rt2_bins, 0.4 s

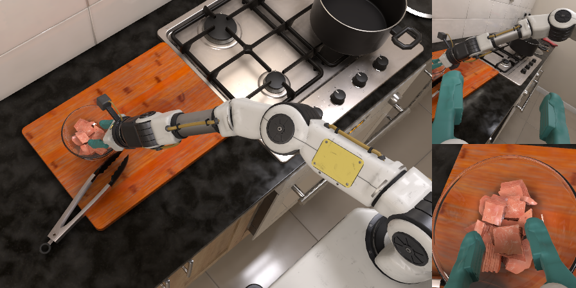R 675 41 77, 65 32 -69, 45 -89 0, 39. L 309 280 349, 46 -89 -7, -88 -46 9, 72. Camera 152 255 1138, 28 -35 -89, -65 -75 9

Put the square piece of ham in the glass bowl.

0 94 115 171 127 131 128 0 128 128 128 128 128 128 0
